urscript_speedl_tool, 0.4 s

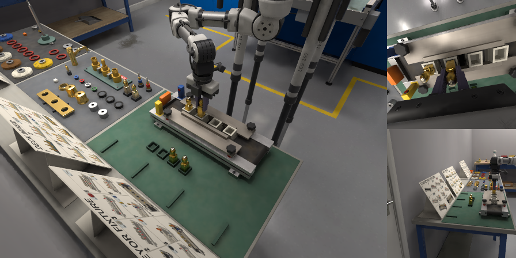R 30 571 658, 0 100 0, 78 0 -63, 21. Base. Camera 715, 0 73 69, 100 0 0

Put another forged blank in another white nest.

speedl(in_tool([0.000, 0.001, 0.026, 0.00, 0.00, 0.00]), a=5)
rq_move(254)
set_base([0.000, 0.000, 0.000])
